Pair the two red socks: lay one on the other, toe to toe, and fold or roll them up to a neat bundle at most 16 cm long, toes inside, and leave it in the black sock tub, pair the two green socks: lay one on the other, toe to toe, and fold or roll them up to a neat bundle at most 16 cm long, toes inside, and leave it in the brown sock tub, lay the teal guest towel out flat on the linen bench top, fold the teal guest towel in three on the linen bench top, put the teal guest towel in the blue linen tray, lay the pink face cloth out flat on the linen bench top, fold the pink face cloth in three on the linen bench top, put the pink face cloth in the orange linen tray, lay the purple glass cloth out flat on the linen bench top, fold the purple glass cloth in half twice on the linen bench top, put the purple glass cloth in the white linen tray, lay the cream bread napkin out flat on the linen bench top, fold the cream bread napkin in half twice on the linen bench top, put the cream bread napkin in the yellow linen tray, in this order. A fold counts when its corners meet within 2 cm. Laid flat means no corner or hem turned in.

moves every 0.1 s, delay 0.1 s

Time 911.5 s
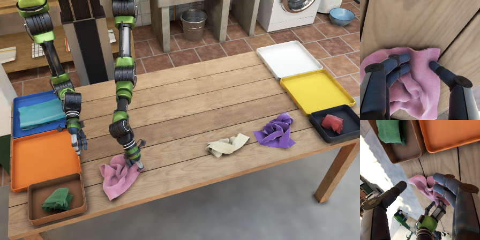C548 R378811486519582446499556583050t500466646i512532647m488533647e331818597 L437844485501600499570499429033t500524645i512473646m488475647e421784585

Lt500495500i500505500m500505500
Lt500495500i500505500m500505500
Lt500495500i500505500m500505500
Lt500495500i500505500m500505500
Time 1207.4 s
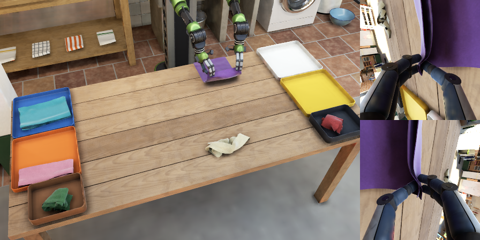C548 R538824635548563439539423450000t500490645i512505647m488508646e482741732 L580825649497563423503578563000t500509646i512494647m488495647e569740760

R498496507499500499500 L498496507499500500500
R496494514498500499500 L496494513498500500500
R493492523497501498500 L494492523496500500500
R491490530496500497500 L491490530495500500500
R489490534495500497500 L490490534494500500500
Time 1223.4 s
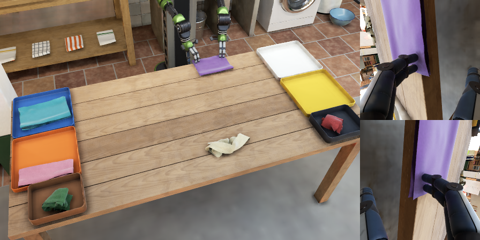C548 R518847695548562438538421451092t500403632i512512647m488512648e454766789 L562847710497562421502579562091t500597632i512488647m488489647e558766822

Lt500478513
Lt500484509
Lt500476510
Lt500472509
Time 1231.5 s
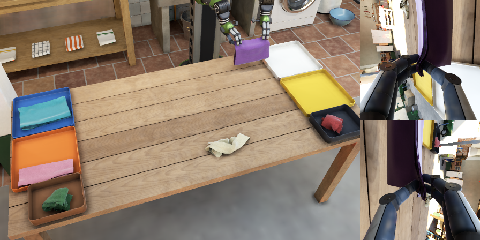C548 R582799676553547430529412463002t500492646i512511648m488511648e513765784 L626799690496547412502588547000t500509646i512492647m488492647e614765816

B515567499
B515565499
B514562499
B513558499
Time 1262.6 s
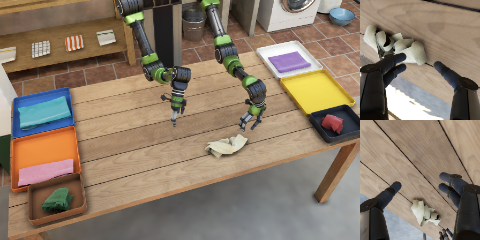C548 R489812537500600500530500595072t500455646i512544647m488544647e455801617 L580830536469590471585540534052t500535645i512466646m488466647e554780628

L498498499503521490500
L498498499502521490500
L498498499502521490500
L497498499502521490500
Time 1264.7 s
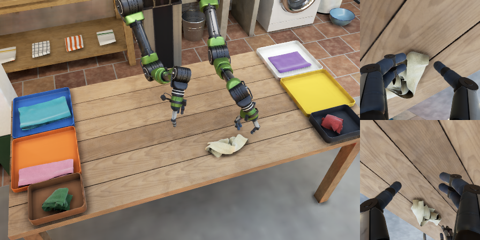C548 R489812536500600500530500595072t500455646i512544647m488544647e455801617 L577830533500600499586500450052t500535645i512466646m488466647e544782627

R499509501e501509499 L499509501e501506497
R500509501 L500509501
R500505501 L500505501
hold
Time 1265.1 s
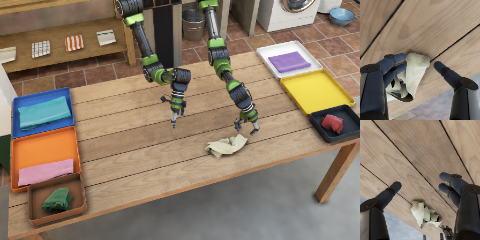C548 R489814536500600500530500595072t500455646i512544647m488544647e455803617 L577832533500600499586500450052t500535645i512466646m488466647e544784627

hold
hold
hold
L499500499500504500500t500496500i500504500m500504500
L499500496500507500500t500495500i500505500m500505500
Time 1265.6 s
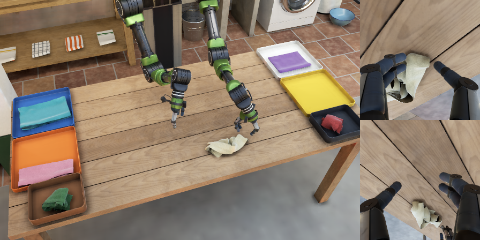C548 R489815537500600500530500595072t500455646i512544647m488544647e455804617 L577833533500600499586500450052t500535645i512466646m488466647e544785627

L499501493500512500500t500495500m500505500
L499502491500516500500t500498500i500501500m500502500
L499505490500518500500t500489497i500508498m500508498
L499507491500519500500t500495499i500503500m500504499
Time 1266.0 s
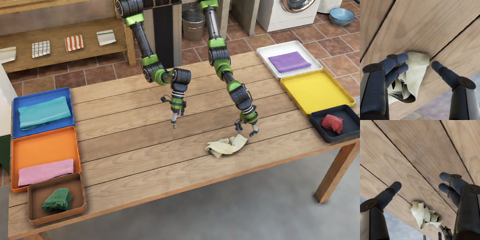C548 R489815537500600500530500595072t500455646i512544647m488544647e455804617 L577833531500600500580500440043t500531645i512470646m488471647e545784626

L500509492499517500500t500488497i500509498m500510498
L500512495499514500500t500504502i500498501m500498501
L500515497499510500500
L500518498
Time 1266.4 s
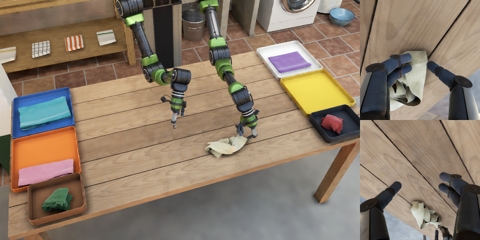C548 R489815537500600500530500595072t500455646i512544647m488544647e455804617 L577836528500600500567500426027t500521644i512477645m488478645e546782626

L500518499500502500500
L500516500
L500513501t500501500m500499500
L500510501
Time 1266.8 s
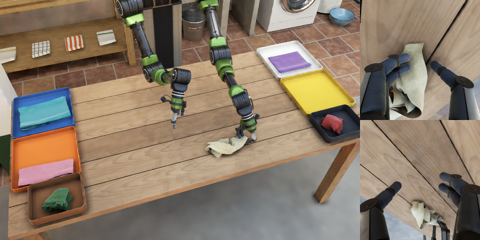C548 R489815537500600500530500595072t500455646i512544647m488544647e455804617 L577842527500600500564500423038t500528646i512473646m488473646e546781625

L500506501
hold
hold
Lm500499501
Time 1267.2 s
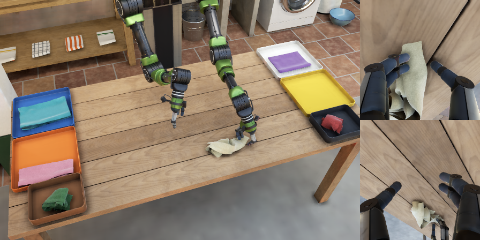C548 R489815537500600500530500595072t500455646i512544647m488544647e455804617 L577844527500600500564500423039t500529646i512473646m488473646e547780625

hold
hold
L499504502
L499506502i500499501
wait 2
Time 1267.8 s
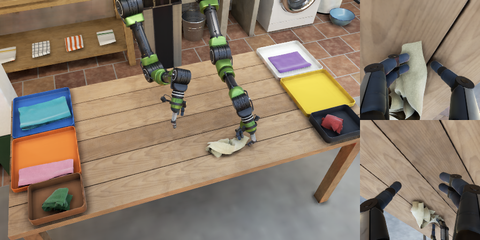C548 R489815537500600500530500595072t500455646i512544647m488544647e455804617 L577844526500600500564500423039t500529646i512472646m488472646e547780624

hold
Lt500495500i500504500m500503501
L499506503t500494500i500505500m500504501
Lt500494500i500505500
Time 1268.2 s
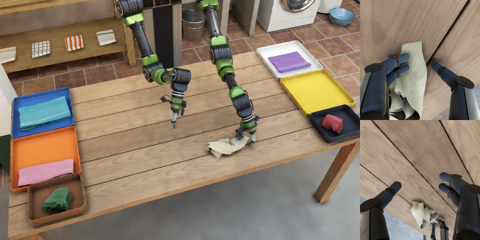C548 R489815537500600500530500595072t500455646i512544647m488544647e455804617 L577844526499600500564500423038t500528646i512472647m488472646e547779624

Lt500494500i500505500m500504501
Lt500494500i500505500m500504501
Lt500494499i500505500m500504500
Lt500494499i500505500m500504500
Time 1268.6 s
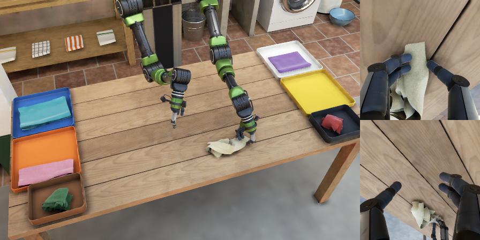C548 R489815537500600500530500595072t500455646i512544647m488544647e455804617 L577844527499600500564500423026t500520646i512478646m488476646e547780624

Lt500495500i500505500m500504501
Lt500496500m500503501
Lt500496500i500504500m500503501
Lt500495500i500504500m500503501
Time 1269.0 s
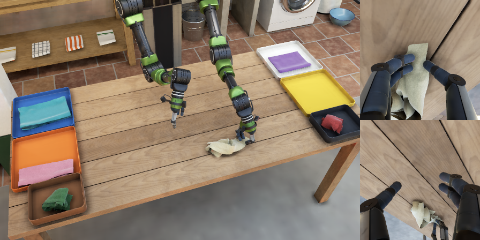C548 R489815537500600500530500595072t500455646i512544647m488544647e455804617 L577845526499600500564500423015t500514645i512482646m488480646e547780624

Lm500503501
Lt500496500i500504501m500503501
Lt500495500m500503501
Lt500495500i500504501m500503501
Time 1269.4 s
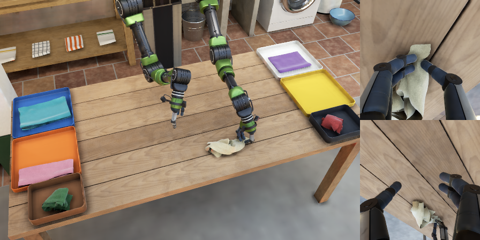C548 R489815537500600500530500595072t500455646i512544647m488544647e455804617 L577845526499600500564500423007t500509645i512486646m488484646e547780624

Lt500495500i500505500m500503501
Lt500495500i500505500m500504501
Lt500495500i500506500m500499501
Lt500499499m500499500
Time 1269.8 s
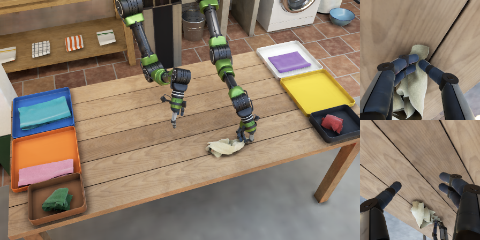C548 R489815537500600500530500595072t500455646i512544647m488544647e455804617 L577844526500600499564500423001t500505646i512489647m488485647e547780624

L500505503t500496498i500503498m500502499
L500503504t500493497i500506498m500505499
L500499505t500490496i500507497m500507499
L500495506m500507498
L500492507i500507497
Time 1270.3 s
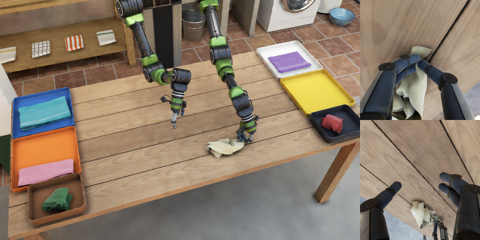C548 R489815537500600500530500595072t500455646i512544647m488544647e455804617 L577844527500600500564500423000t500503646i512491647m488486646e547781625

L500490508t500492496
L501488508
L501488507
L501488506
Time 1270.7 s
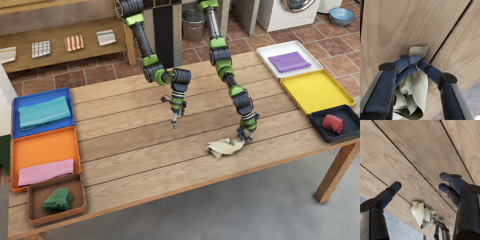C548 R489815537500600500530500595072t500455646i512544647m488544647e455804617 L577842529500600500564500423000t500503645i512491647m488488646e546784627

L501489506
L501490506
L501490506
L501492505
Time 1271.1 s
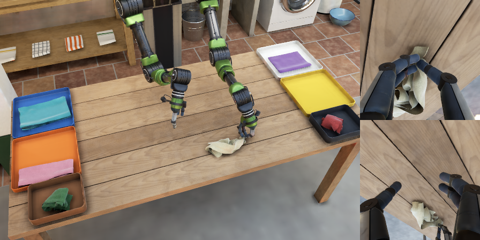C548 R489815537500600500530500595072t500455646i512544647m488544647e455804617 L578839530500600500564500423000t500503645i512491647m488488646e546786628

L501494504
L500496503
hold
hold
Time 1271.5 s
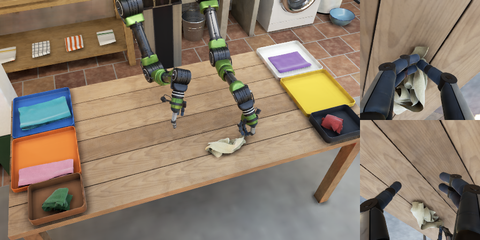C548 R489815537500600500530500595072t500455646i512544647m488544647e455804617 L578837531500600500564500423000t500503645i512491647m488488646e547787629

hold
L499494504
L498488506
L496481510
L494476513
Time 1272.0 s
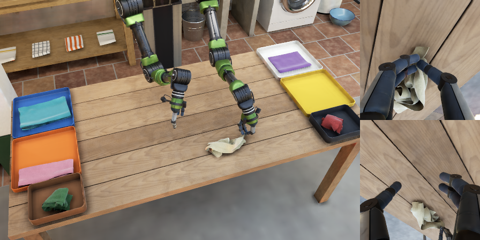C548 R489815537500600500530500595072t500455646i512544647m488544647e455804617 L578835532500600500564500423000t500503645i512491647m488488646e546788630

L493472514
L492471515
L491471516
L490471516500499500500
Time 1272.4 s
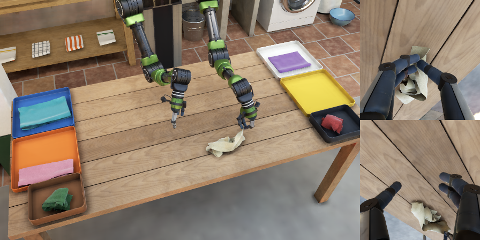C548 R489815537500600500530500595072t500455646i512544647m488544647e455804617 L576827536500600499564500423000t500503645i512491647m488488646e545791632

L489472517499499499500
L488472517499498499500
L487473517499498499500
L486473517499498499500
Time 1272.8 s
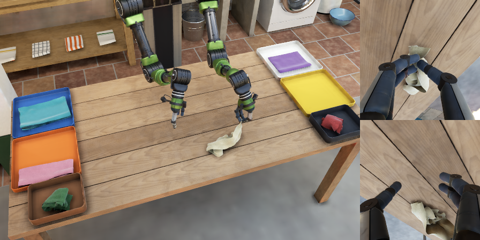C548 R489815537500600500530500595072t500455646i512544647m488544647e455804617 L573818541501600498565498424000t500502645i512491647m488488646e544794634

L485475517499498499500
L483475517499498499500
L482476517499498499500
L482477518499498499500
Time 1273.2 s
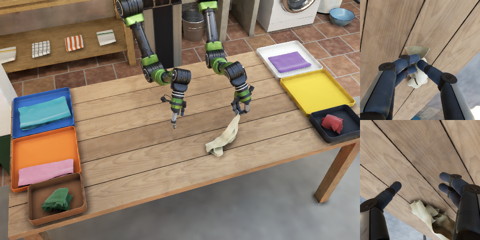C548 R489815537500600500530500595072t500455646i512544647m488544647e455804617 L568810546502600497566496425000t500502645i512491647m488488646e541796636

L481478518499497498500
L480478518498497498500m500504499
L480480517498496497500
L481483516498497497500
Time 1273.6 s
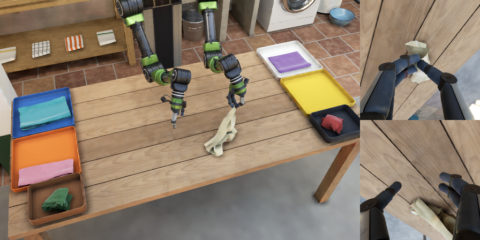C548 R489815537500600500530500595072t500455646i512544647m488544647e455804617 L562803551504600495568494427000t500502645i512491647m488488646e538798637

L485487514498497498500
L488490511
L492493507499498499500
L496496504
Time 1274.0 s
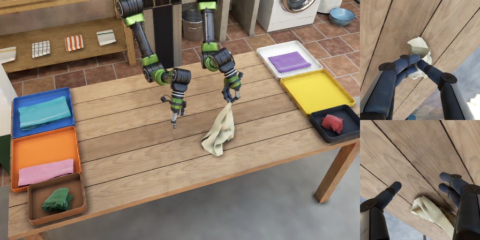C548 R489815537500600500530500595072t500455646i512544647m488544647e455804617 L557799555507599493571490430000t500502645i512491647m488488646e535799638

hold
hold
hold
hold
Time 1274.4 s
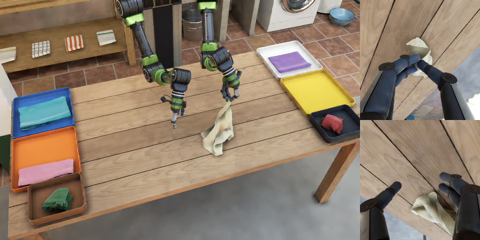C548 R489815537500600500530500595072t500455646i512544647m488544647e455804617 L556798556508599492571489431000t500502645i512491647m488488646e534799639

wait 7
R500496501 L500496501
R500491501e501492498 L500491501e501492498
R500485501e501486498 L500485501e501486499
R499480501e500480499 L499480501e501480499
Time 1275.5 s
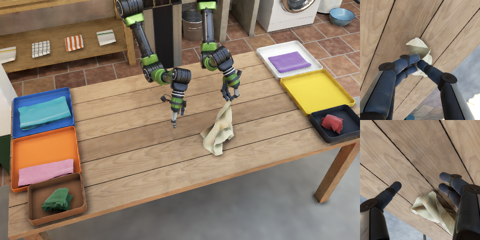C548 R489813537500600500530500595072t500455646i512544647m488544647e455803617 L556796556508599493571489431000t500502645i512491647m488488646e534799638

R499475502e500475499 L499475502e501476499
R499470502e501472498 L499471502e501472498
R500466501e502469497 L500466501e501469497
R500466501e502469497 L500466501e501468497
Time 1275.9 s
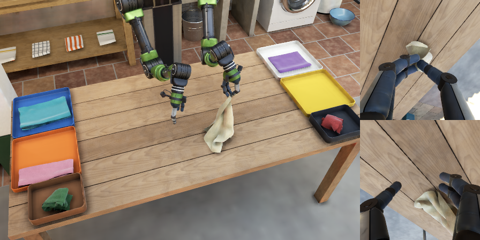C548 R489805537500600500530500595072t500455646i512544647m488544647e455796617 L556788556508599492571489431000t500502645i512491647m488488646e534792638

R500468501e501469498 L500468501e501469498
R500469501e501470498 L500469501e501470499
R499471501e500471499 L499472501e501471499
R499472501e500471499 L499471501e501471499
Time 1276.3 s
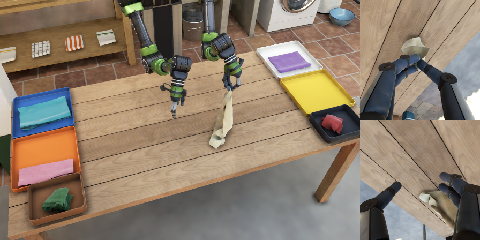C548 R489795537500600500530500595072t500455646i512544647m488544647e456787616 L556778556508599492571489431000t500502645i512491647m488488646e534782637

R499471501e500471499 L499471501e501471499
R500472501e500471499 L500472501e501471500
R500471501e501470499 L500471501e501471499
R500472501e501471499 L500472502e501471500
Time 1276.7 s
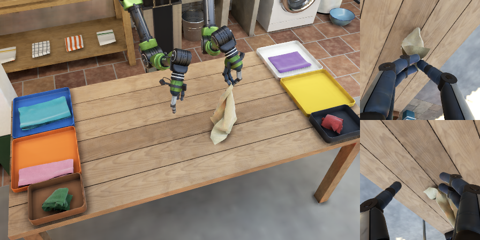C548 R489786537500600500530500595072t500455646i512544647m488544647e456778616 L556769556508599492571489431000t500502645i512491647m488488646e534773637

R500470501e501470499 L500470502e501471499
R500471501e500471499 L500471502e501471499
R499472501e500471499 L500472501e501471499
R499471502e500471499 L499471501e501471499
